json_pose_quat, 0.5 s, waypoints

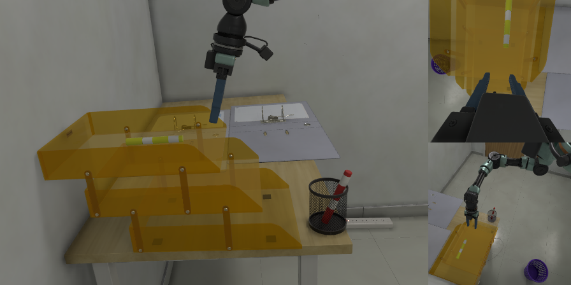R 588 65 254, 18 20 -96, 68 -73 -2, 44. Camera -29 594 506, 71 -60 -37, -67 -74 -9
{"arm": {"position": [0.588, 0.065, 0.254], "rotation": [0.061, -0.922, -0.362, -0.120], "gripper": 0.044}}

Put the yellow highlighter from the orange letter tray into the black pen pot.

{"arm": {"position": [0.650, 0.107, 0.247], "rotation": [0.108, -0.888, -0.368, -0.253]}}
